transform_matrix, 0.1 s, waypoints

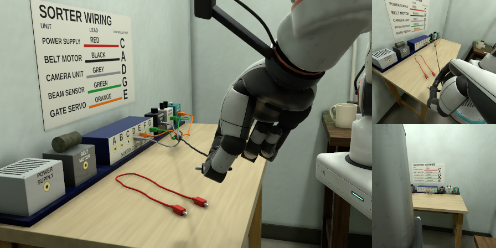R 561 333 127, 42 -10 -90, -23 -97 0, 0, tips 26 51 154, 26 80 157, 9 65 88, -14 62 79, -32 60 71. Base. Camera 642 814 303, -10 -97 -20, -99 10 -3
matrix: 0.879 -0.233 0.415 0.561 -0.212 -0.973 -0.096 0.333 0.427 -0.003 -0.904 0.127; gripper: 0.000; thumb: 0.026 0.051 0.154; index: 0.026 0.080 0.157; middle: 0.009 0.065 0.088; ring: -0.014 0.062 0.079; little: -0.032 0.060 0.071
base: 0.000 0.000 0.000

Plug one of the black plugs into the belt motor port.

matrix: 0.885 -0.228 0.407 0.556 -0.206 -0.974 -0.098 0.340 0.418 0.003 -0.908 0.126; thumb: 0.030 0.069 0.145; index: 0.030 0.061 0.145; middle: 0.009 0.064 0.088; ring: -0.015 0.062 0.079
base: 0.000 0.000 -0.001
